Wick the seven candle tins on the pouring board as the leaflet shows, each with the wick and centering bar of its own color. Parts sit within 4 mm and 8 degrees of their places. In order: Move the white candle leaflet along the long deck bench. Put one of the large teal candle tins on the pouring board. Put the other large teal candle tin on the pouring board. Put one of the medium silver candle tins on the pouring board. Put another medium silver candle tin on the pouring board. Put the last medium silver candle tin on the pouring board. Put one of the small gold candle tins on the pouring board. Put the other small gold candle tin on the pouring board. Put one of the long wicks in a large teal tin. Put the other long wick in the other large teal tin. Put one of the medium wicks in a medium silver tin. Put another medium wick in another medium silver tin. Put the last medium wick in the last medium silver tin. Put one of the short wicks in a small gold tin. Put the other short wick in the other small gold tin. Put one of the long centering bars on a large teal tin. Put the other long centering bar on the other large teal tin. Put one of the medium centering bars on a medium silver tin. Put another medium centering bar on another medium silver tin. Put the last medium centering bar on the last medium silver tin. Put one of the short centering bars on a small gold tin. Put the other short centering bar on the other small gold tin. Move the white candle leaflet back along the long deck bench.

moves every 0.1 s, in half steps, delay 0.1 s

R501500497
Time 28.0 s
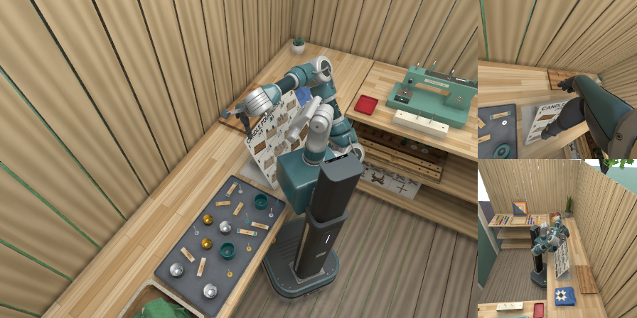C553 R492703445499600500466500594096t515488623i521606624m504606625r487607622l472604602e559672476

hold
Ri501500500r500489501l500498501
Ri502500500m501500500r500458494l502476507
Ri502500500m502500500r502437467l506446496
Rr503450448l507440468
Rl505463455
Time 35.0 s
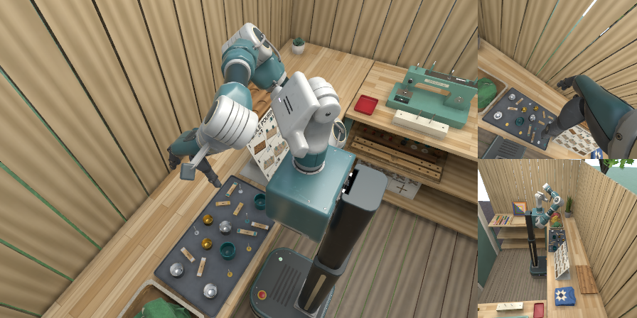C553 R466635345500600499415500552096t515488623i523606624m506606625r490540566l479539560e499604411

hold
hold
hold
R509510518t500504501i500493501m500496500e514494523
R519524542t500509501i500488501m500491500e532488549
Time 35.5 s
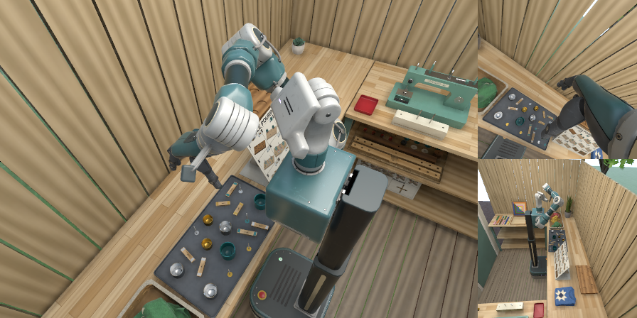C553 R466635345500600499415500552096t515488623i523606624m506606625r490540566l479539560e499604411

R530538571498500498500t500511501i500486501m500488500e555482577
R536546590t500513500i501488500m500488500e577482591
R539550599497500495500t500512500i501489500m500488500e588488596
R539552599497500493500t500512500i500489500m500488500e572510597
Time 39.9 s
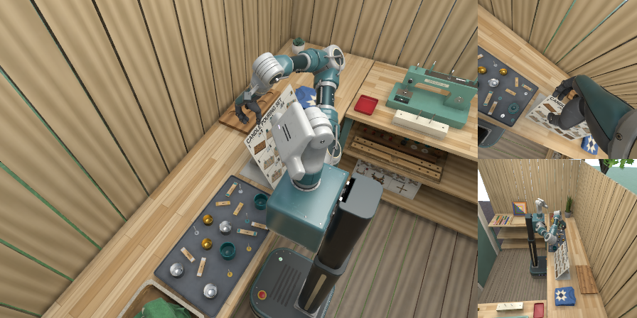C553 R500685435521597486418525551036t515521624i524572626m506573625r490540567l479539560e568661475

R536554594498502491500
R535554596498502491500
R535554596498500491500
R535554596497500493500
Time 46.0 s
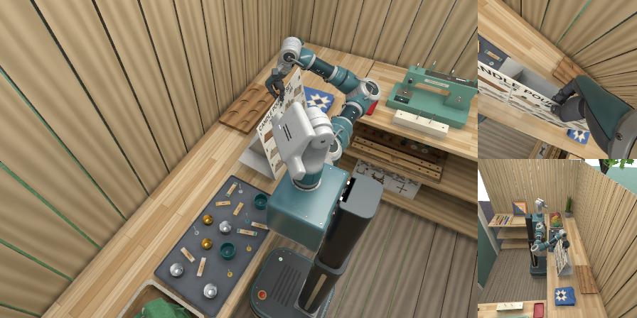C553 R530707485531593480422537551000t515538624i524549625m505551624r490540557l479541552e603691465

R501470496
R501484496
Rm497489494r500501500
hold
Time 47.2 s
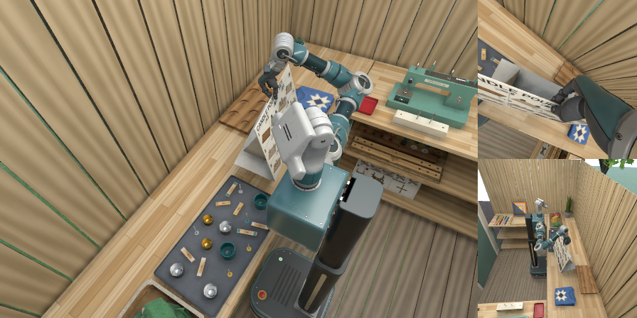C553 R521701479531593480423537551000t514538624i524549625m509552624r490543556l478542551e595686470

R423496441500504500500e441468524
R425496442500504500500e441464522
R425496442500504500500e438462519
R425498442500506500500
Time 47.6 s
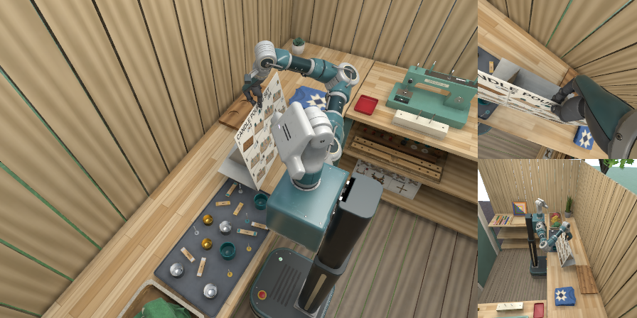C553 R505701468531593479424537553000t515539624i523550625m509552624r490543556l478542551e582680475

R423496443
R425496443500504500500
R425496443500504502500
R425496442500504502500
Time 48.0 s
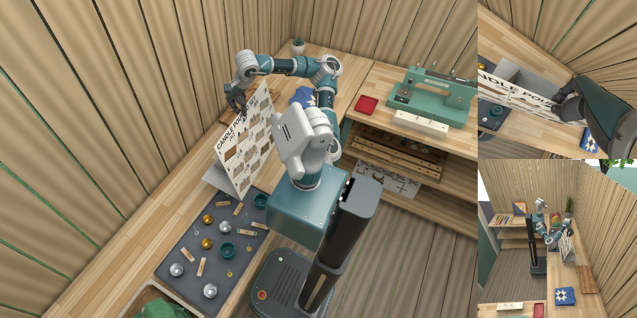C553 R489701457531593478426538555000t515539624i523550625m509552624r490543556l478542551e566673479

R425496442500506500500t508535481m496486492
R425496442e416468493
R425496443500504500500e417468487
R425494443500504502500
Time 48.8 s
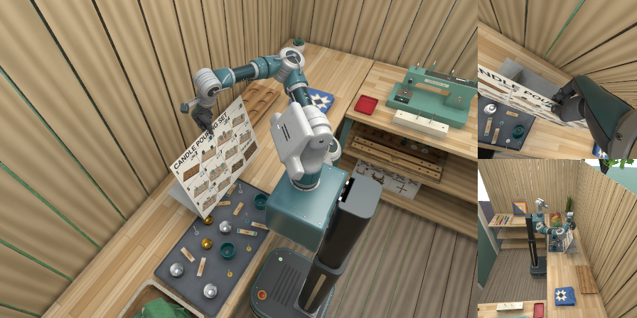C553 R456700434529593476429537560000t515539624i523551626m502551624r490543556l478542551e526661472

R425496443500504500500
R425496443500504500500t505534481i493481491m498488493e425484456
R425496443500504502500e427484452
R425496442500504502500
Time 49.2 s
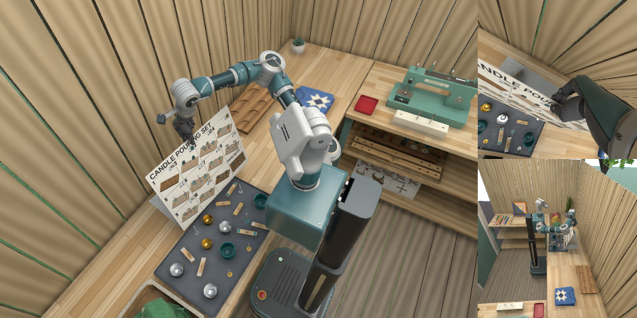C553 R442699424529593475431538562000t516539624i525551626m505552625r490543556l478542551e514659466

R427498442500504500500m502489494
R429498444
R436496450
R447496458
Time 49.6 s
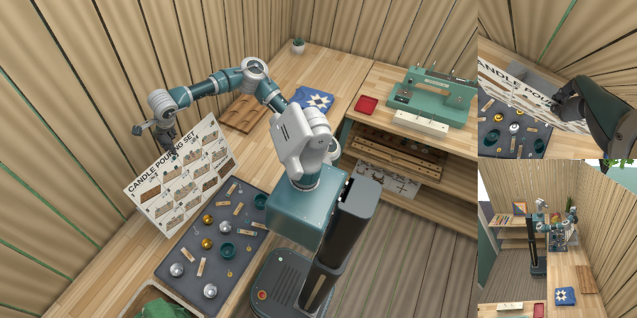C553 R427699413528592475433538563000t516539624i525551626m505552624r490543556l478542551e499657454

R461498468
R475498479t505534482m499488493
R490498490
hold
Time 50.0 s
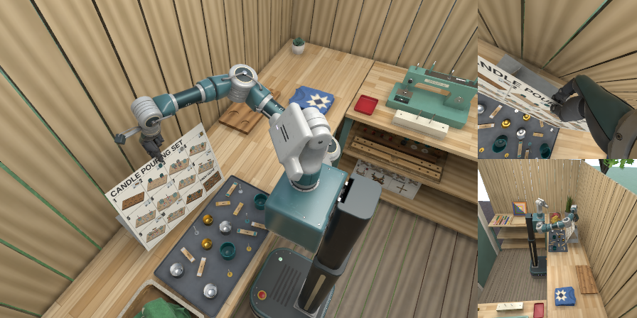C553 R418699407528593475432538563000t516540624i525551626m505552625r490543556l478542551e492657446

R501498496m501489495
hold
hold
R490506498500498500500
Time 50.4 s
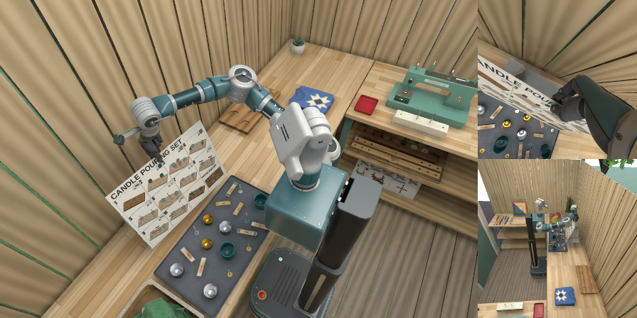C553 R417699407528593475432538563000t516539624i524551626m503552625r490543556l478542551e491657446

R477518502500494500500
R465530504500490500500
R459536503500486502500
R461542501500484502500
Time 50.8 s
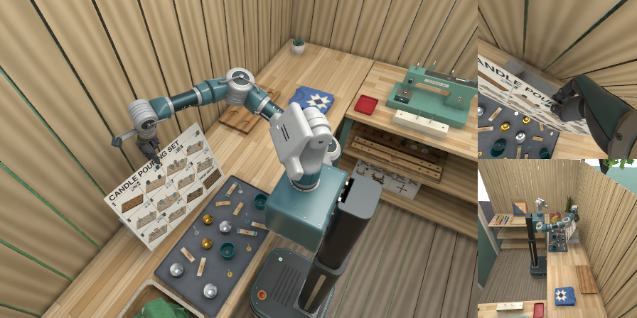C553 R413702408529593476430538561000t515539624i524551626m503552625r490543556l478542551e489659444

R467544502500484500500t504534482i493480491m502489494
R477542502500490500500
R488538500
R496536499
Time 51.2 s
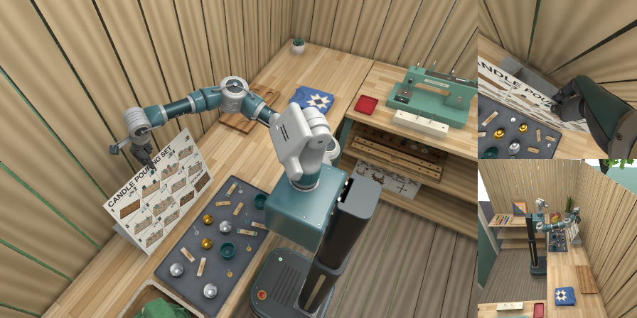C553 R406711409531593478424538553000t515539624i525550625m504552625r490543556l478542551e485665442

R500532498
R500528498500500500500
R500520498
R500510498
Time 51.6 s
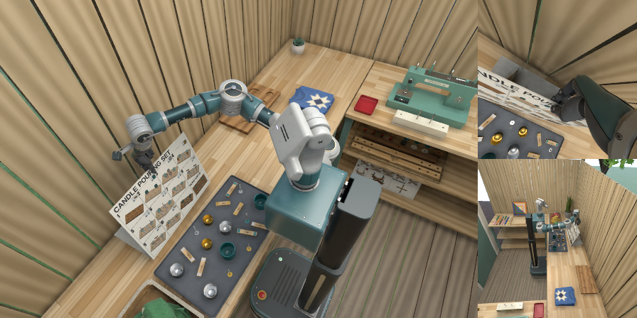C553 R405719409531593478424537553000t515539624i525549625m504552625r490543556l478542551e484668442

hold
hold
hold
hold
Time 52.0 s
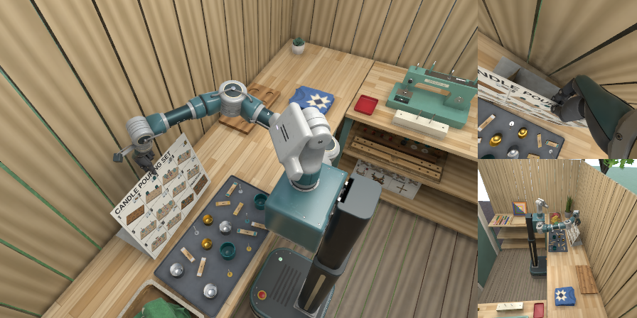C553 R405720409531593479424537553000t515539624i525549625m504552625r490543556l478542551e484669443

Rm501487493
R502498498
hold
hold
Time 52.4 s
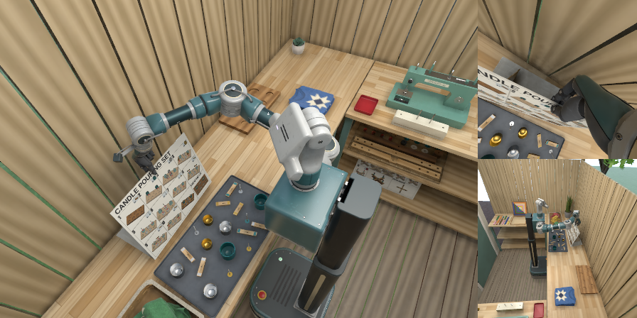C553 R405720409531593479424537553000t515539624i525549625m503552625r490543556l478542551e484669443

R503506507500504500500
R501516514500508500500
R501524518500510500500
R499522518500510500500
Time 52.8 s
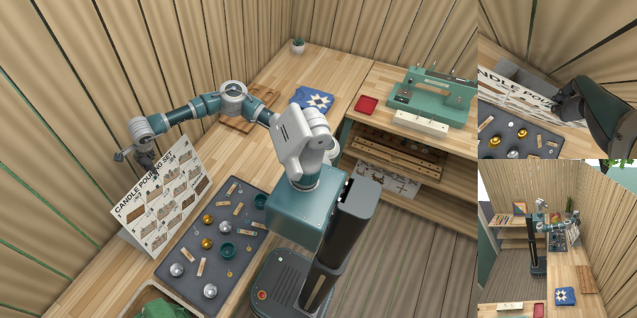C553 R405722411530593478425537555000t514539624i525549625m503552625r490543556l478542551e485670444

R493520517500508500500
R487520514i493481490m502487492
R480520511
R476518508
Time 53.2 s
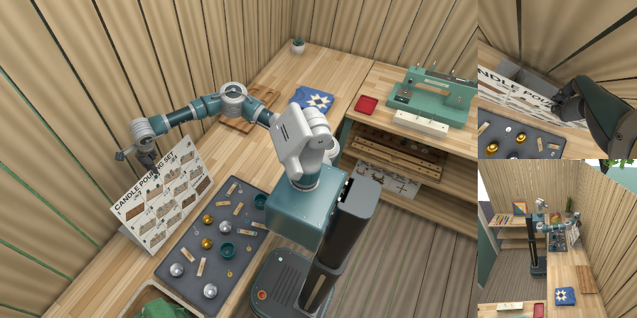C553 R404727414529593476428537559000t515539624i524549625m504552625r490543556l478542551e484673444

R474514507i494480490m500488494
R474514507
R475516505
R477518506m504486492
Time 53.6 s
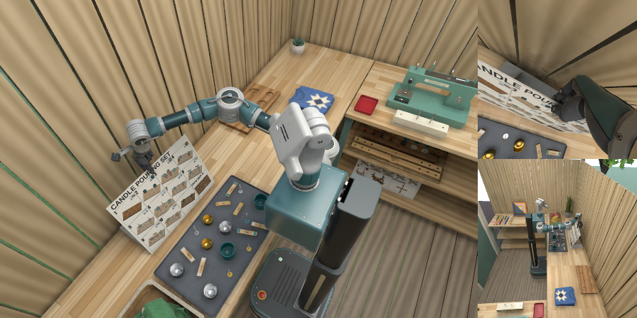C553 R399730417529593476429538559000t514539624i523550626m501551625r490543556l478542551e482675441

R479516502
R483514503
Rt505534482m502487493
hold
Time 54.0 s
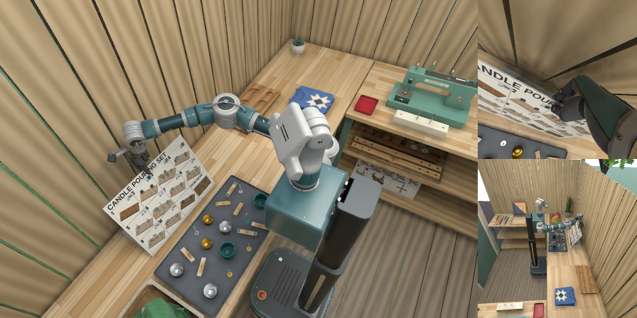C553 R394733419529593476429538559000t514539624i524550626m504552625r490543556l478542551e479678436

R503500496
Ri494479490m503486492
hold
Rt502518493i497489496m502492496
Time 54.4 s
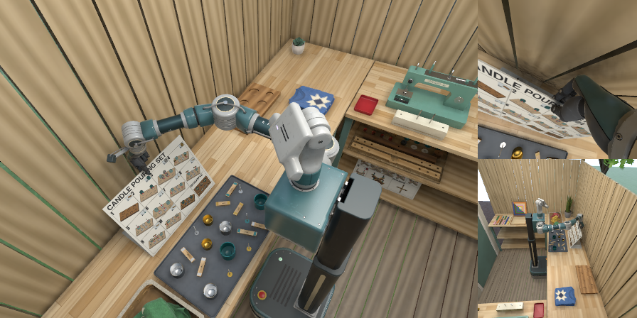C553 R393734419529593476428538559000t514539624i524550626m502552625r490543556l478542551e478678436

Rt499500500i501500500m499499500
Rt500499500i500501500m498501500
Rt500499500i500502500m499502500
Rt500499499i500502500m499502499
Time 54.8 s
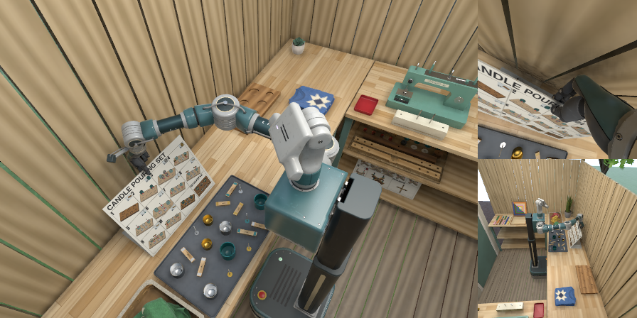C553 R393734419529593476429538559001t514537624i524552626m502553625r490543556l478542551e478678436

Rt500498500i500503500m499502500
Rt501492500i501512500m500510500r500498503l500499501
Rt501488500i500516500m501515500r500498506l501498505
Rt501491500i499512499m503511500r500499504l500498504
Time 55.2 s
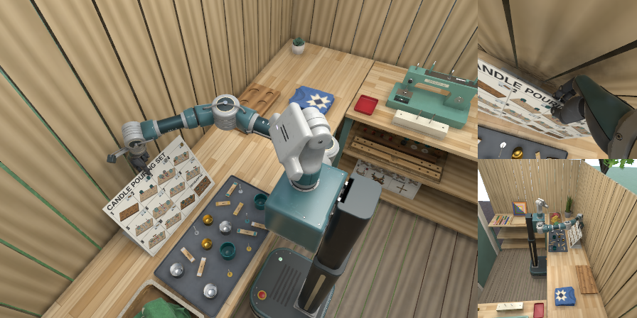C553 R394734418529593476429538559008t514534624i524556626m501558625r490542557l478542551e478678436

Rr500500502l501499506
Rm503500500r500500502
Rm502500500l501499504
R500488498r500500502l500500502
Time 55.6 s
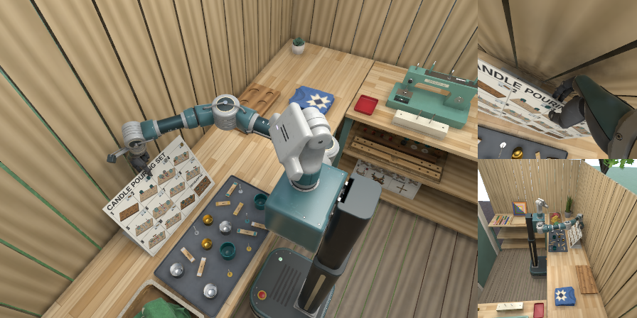C553 R393734419529593476429537559028t515525624i523568625m505568625r490541562l479539557e478678436

R498470500r500500502l500500501
R496446499t500494500i501506500m501506500r500500502
R498426500t500488500i501512500m500512500r500500502
R512418492t500484500i500516500m500516500
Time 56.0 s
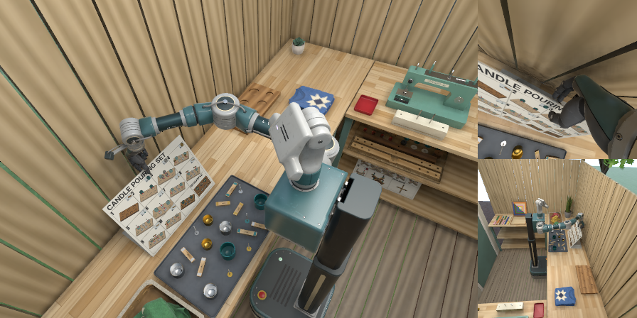C553 R393729419529593476429538559031t515524624i523570625m506570625r490541564l479539559e478676435

R532424480t500483500i500517500m500517500
R549436468
R553446465
R546458470
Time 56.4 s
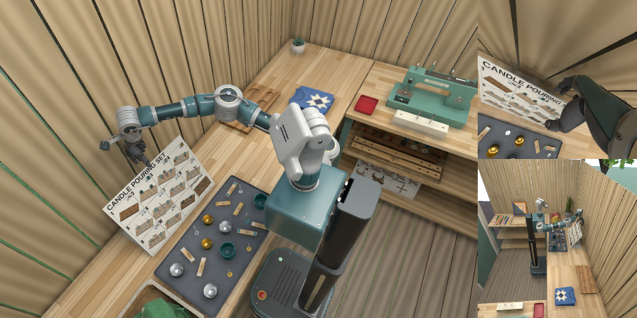C553 R398714416529593476428537559070t515505624i524590625m506590625r490541566l479539559e481667437

R533472478
R519484485
R510494492
hold
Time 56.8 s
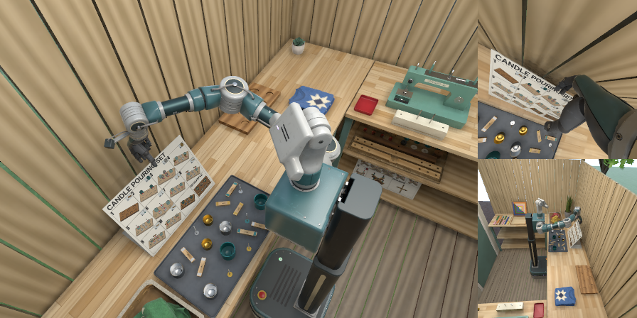C553 R405707411529593476428537559073t515503624i524591625m506591625r490541566l479539559e485663441

hold
hold
B499499502
B496496508
B492492516
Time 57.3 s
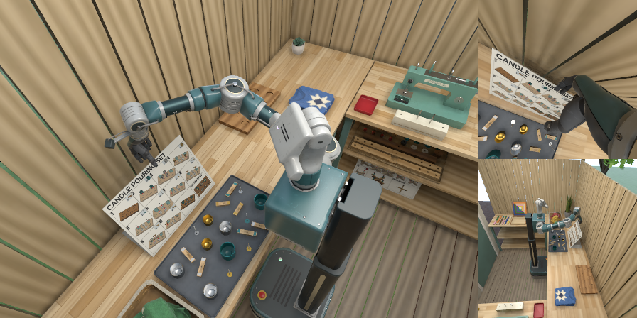C553 R405707411529593476428537559073t515503624i524591625m506591625r490541566l479539559e485663441

B487488526
B482484535
B478480543
B475476551
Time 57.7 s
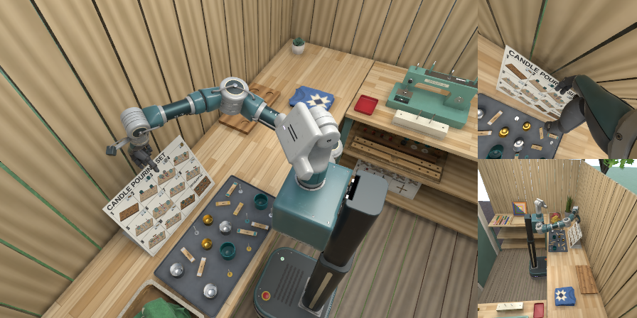C553 R408707403531593478425538554073t515503624i524591625m506591625r490541566l479539559e486663438

B472473558
B468469565
B465466571
B463463576
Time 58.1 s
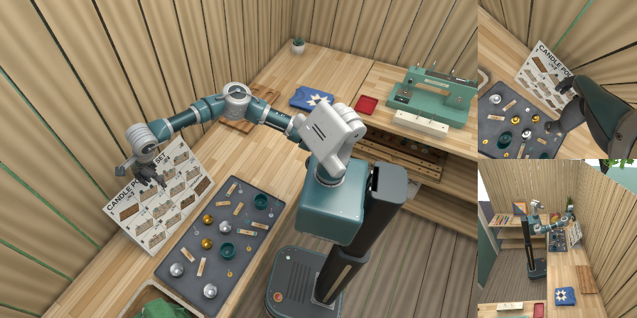C553 R416707385534593483417538542073t515503624i524591625m506591625r490541566l479539559e488663431

B462461581
B460459584
B459458587
B458457588
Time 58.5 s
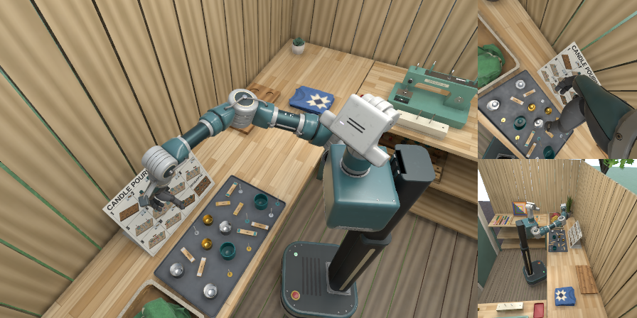C553 R436707359537593492409538519073t515503624i524591625m506591625r490541566l479539559e494663421

B458457589
B458457588
B459458587
B460459585
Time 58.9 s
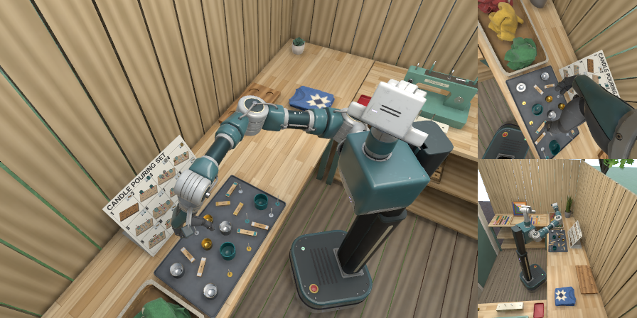C553 R458707341537593500407537499073t515503624i524591625m506591625r490541566l479539559e500663415

B461460582
B463462578
B465465573
B468468567
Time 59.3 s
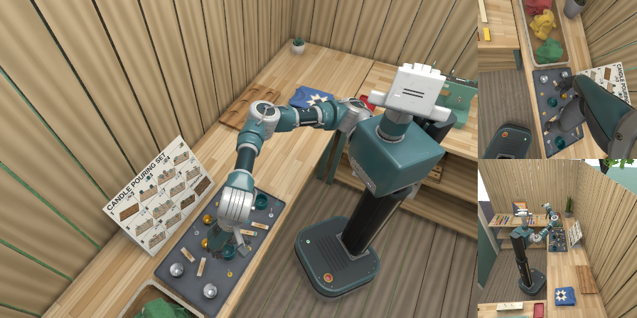C553 R485707328536593509410537478073t515503624i524591625m506591625r490541566l479539559e509663410

B470471561
B474475554
B478479546
B482483537
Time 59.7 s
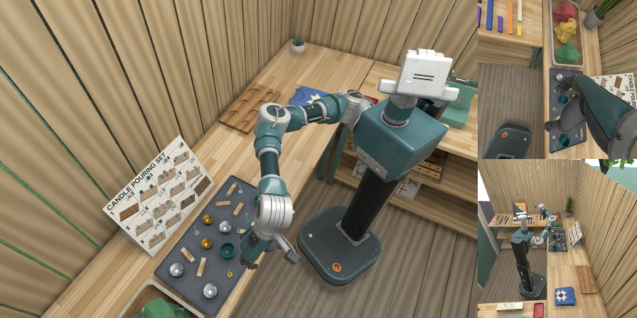C553 R507707322534593515415537462073t515503624i524591625m506591625r490541566l479539559e516663407

B485487529
B489491520
B494495511
hold
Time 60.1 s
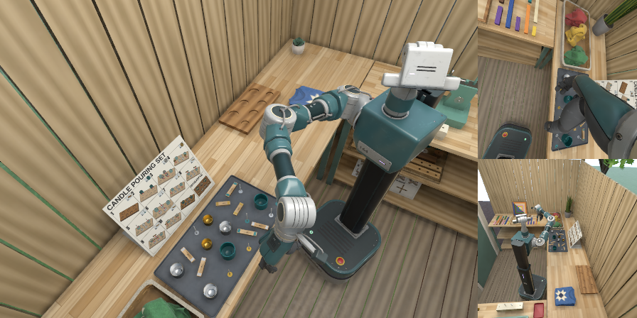C553 R518707321533593518419537455074t515503624i524591625m506591625r490541566l479539559e520663406

hold
hold
hold
hold
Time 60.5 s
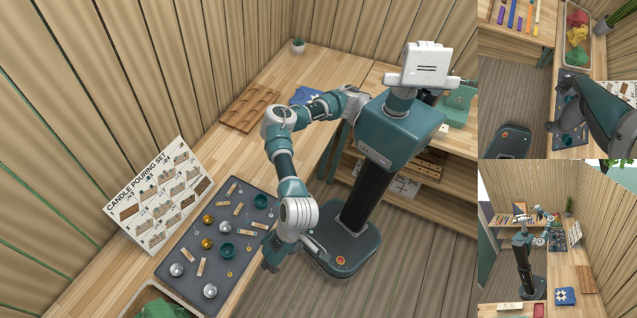C553 R519707321533593519419538454074t515503624i524591625m506591625r490541566l479539559e520663406

hold
hold
hold
E494499
E478498
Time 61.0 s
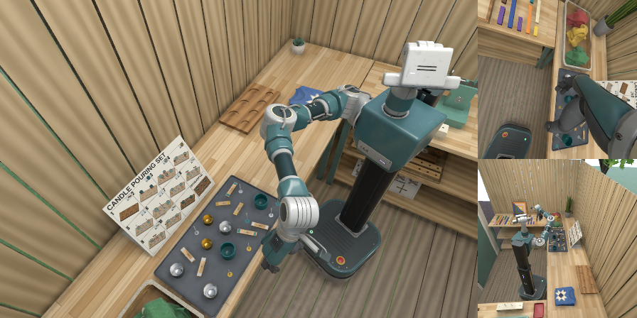C553 R519707321533593518419537454074t515503624i524591625m506591625r490541566l479539559e520663406

E451495
E420493
E390490
E364487
